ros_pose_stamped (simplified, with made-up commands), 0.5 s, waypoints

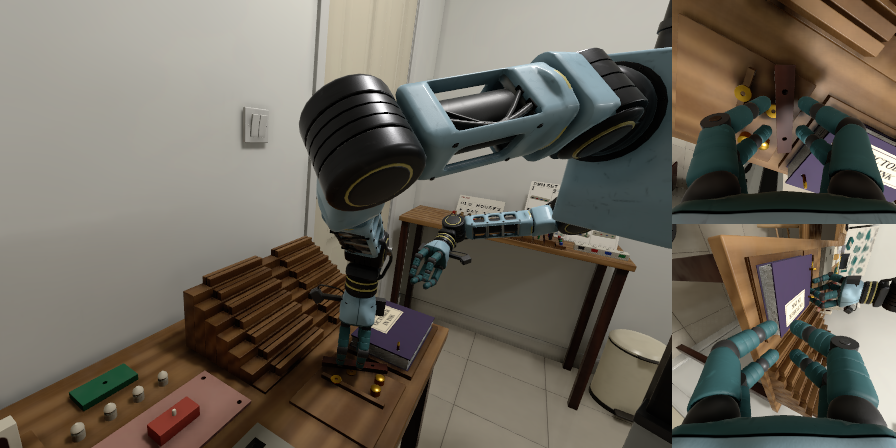R 407 32 90, -25 85 -47, -13 45 88, 12, tips 18 -14 131, 19 14 131, -19 14 131, -19 -14 131. L 304 332 38, 0 4 -100, 77 -63 -3, 27, tips 19 22 131, 19 -22 131, -19 -22 131, -19 22 131. Base. Camera -101 684 454, 78 -56 -28, -56 -83 8
right_pose: {position: {x: 0.4065, y: 0.0322, z: 0.0896}, orientation: {x: 0.120, y: -0.849, z: -0.510, w: 0.074}}
right_gripper: {position: 0.0121}
right_thumb: {thumb_x: 0.0184, thumb_y: -0.0142, thumb_z: 0.1311}
right_index: {index_x: 0.0186, index_y: 0.0141, index_z: 0.1311}
right_middle: {middle_x: -0.0186, middle_y: 0.0141, middle_z: 0.1308}
right_ring: {ring_x: -0.0186, ring_y: -0.0139, ring_z: 0.1310}
left_pose: {position: {x: 0.3044, y: 0.3324, z: 0.0385}, orientation: {x: -0.903, y: -0.429, z: -0.009, w: 0.018}}
left_gripper: {position: 0.0274}
left_thumb: {thumb_x: 0.0185, thumb_y: 0.0221, thumb_z: 0.1313}
left_index: {index_x: 0.0186, index_y: -0.0215, index_z: 0.1312}
left_middle: {middle_x: -0.0186, middle_y: -0.0218, middle_z: 0.1311}
left_ring: {ring_x: -0.0186, ring_y: 0.0219, ring_z: 0.1313}
base: {forward: 0.0000, left: 0.0000, turn_left: 0.000}

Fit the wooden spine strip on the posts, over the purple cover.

right_pose: {position: {x: 0.4064, y: 0.0320, z: 0.0896}, orientation: {x: 0.120, y: -0.849, z: -0.510, w: 0.074}}
right_gripper: {position: 0.0124}
right_thumb: {thumb_x: 0.0184, thumb_y: -0.0141, thumb_z: 0.1312}
right_index: {index_x: 0.0186, index_y: 0.0144, index_z: 0.1312}
right_middle: {middle_x: -0.0186, middle_y: 0.0145, middle_z: 0.1309}
right_ring: {ring_x: -0.0186, ring_y: -0.0143, ring_z: 0.1311}
left_pose: {position: {x: 0.3064, y: 0.3326, z: 0.0211}, orientation: {x: -0.902, y: -0.432, z: -0.012, w: 0.019}}
left_gripper: {position: 0.0278}
left_thumb: {thumb_x: 0.0185, thumb_y: 0.0229, thumb_z: 0.1311}
left_index: {index_x: 0.0186, index_y: -0.0219, index_z: 0.1313}
left_middle: {middle_x: -0.0186, middle_y: -0.0222, middle_z: 0.1314}
left_ring: {ring_x: -0.0186, ring_y: 0.0216, ring_z: 0.1314}
